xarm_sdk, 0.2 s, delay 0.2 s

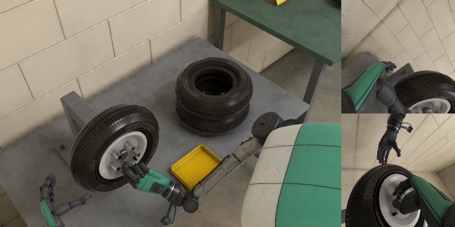R 583 -48 227, 98 -18 0, 13 72 68, 9, tips 15 33 124, 24 56 125, 6 59 125, -10 42 56, -22 42 51. L 647 126 274, 19 -98 -1, -98 -19 1, 96, tips 15 21 118, 21 -115 119, 4 -115 120, -13 -116 117, -28 -113 96. Base. Camera 25 358 1208, 45 -50 -74, -77 -64 -4
right.set_servo_cartesian([583.1, -47.8, 227.3, 90.2, 47.5, 79.9])
right.set_gripper_position(82)
right.move_thumb(15.0, 33.4, 124.3)
right.move_index(24.2, 56.3, 125.3)
right.move_middle(5.6, 58.9, 125.3)
right.move_ring(-10.2, 42.5, 56.0)
right.move_little(-21.8, 41.9, 51.3)
left.set_servo_cartesian([646.6, 126.2, 274.5, 131.8, -89.2, -30.9])
left.set_gripper_position(850)
left.move_thumb(15.2, 20.9, 117.7)
left.move_index(20.8, -114.8, 118.9)
left.move_middle(3.9, -115.4, 120.2)
left.move_ring(-12.7, -115.7, 116.7)
left.move_little(-28.1, -112.8, 96.2)
base.move(0.0, 0.0, 0.0)

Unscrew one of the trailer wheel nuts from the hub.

right.set_servo_cartesian([581.2, -48.2, 226.5, 89.7, 80.8, 80.4])
right.set_gripper_position(78)
right.move_thumb(15.4, 32.1, 124.3)
right.move_index(24.3, 56.4, 125.2)
right.move_middle(5.6, 58.9, 125.0)
right.move_ring(-10.1, 41.7, 55.8)
right.move_little(-21.2, 41.0, 52.0)
left.set_servo_cartesian([646.5, 126.2, 274.6, 132.7, -89.2, -31.7])
left.move_thumb(15.2, 20.3, 117.9)
left.move_index(20.7, -114.3, 119.0)
left.move_middle(4.0, -114.5, 120.1)
left.move_ring(-12.6, -115.2, 116.6)
left.move_little(-28.0, -112.2, 96.5)
base.move(0.1, 0.0, 0.0)
